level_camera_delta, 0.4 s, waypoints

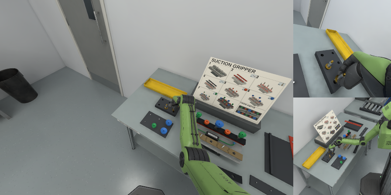R 194 673 508, 0 100 0, 1 0 100, 6, tips 15 35 124, 24 56 125, 6 57 125, -10 42 58. Base. Camera 1597, 0 74 67, 100 0 0

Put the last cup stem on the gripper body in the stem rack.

R500508500500501500494t500505499i499497499m500497498r500500501 B500500500
